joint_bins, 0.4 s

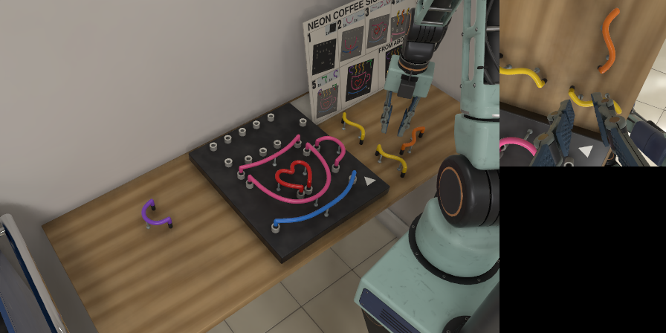R joints 40 33 -7 117 8 31 10, 329 -306 875, 0 0 -100, -89 -46 0, 27. Torso joints 378. Base. Camera -51 547 1695, 48 -46 -75, -69 -72 0

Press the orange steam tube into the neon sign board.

165 152 139 98 118 132 86 44 128 128 128 128
